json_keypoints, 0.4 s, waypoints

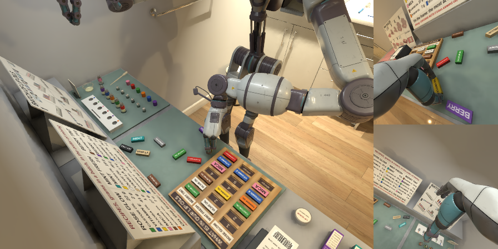R 697 -121 546, 0 0 -100, 100 0 0, 119, tips 21 -13 152, 30 130 154, 6 130 155. L 523 191 32, 0 0 -100, -82 -58 0, 33, tips 21 -21 153, 21 -94 155, 9 -54 90. Camera 1001 578 782, -47 -52 -71, -71 70 -4
{"right": {"points": [696.7, -121.0, 666.5, 627.0, -120.8, 546.6, 766.0, -120.9, 546.4], "thumb": [21.3, -13.5, 151.9], "index": [30.0, 129.6, 153.6], "middle": [5.7, 130.3, 154.5]}, "left": {"points": [522.2, 190.9, 151.7, 501.1, 175.5, 31.7, 544.3, 205.9, 31.8], "thumb": [21.2, -20.8, 153.1], "index": [21.4, -94.3, 154.6], "middle": [8.9, -53.7, 90.3]}}

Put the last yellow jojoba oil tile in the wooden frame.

{"right": {"points": [696.5, -120.7, 667.4, 626.9, -120.7, 547.4, 765.9, -120.7, 547.4]}, "left": {"points": [535.5, 206.3, 192.7, 518.7, 198.2, 72.7, 552.4, 215.3, 72.8], "thumb": [22.2, -35.8, 151.1], "index": [23.4, -79.3, 152.5], "middle": [8.9, -53.3, 83.9]}}
